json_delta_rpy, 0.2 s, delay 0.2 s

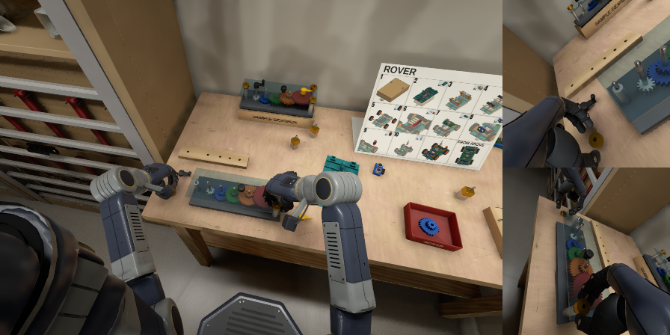R 403 6 84, 0 -1 -100, 53 85 -1, 17, tips 14 30 124, 24 63 125, 6 61 125, -10 40 60, -21 40 54. L 412 346 33, 0 0 -100, -100 1 0, 34, tips 15 -23 125, 24 -71 125, 6 -72 126, -10 -40 66, -21 -39 60. Base. Head 12 55. Camera 103 16 685, 56 12 -82, 21 -98 0

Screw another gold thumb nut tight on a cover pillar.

{"right": {"rotation": {"roll": 0.0, "pitch": 0.2, "yaw": -18.0}, "grip": 0.01, "thumb": {"thumb_x": -0.3, "thumb_y": 1.3, "thumb_z": -0.1}, "index": {"index_x": 0.3, "index_y": -1.4, "index_z": 0.1}, "middle": {"middle_x": 0.1, "middle_y": -1.3, "middle_z": 0.3}, "ring": {"ring_x": 0.1, "ring_y": 0.9, "ring_z": -1.5}, "little": {"little_x": -0.3, "little_y": 0.8, "little_z": -1.1}}, "left": {"position": {"x": -0.1, "y": -0.3, "z": 0.2}}}
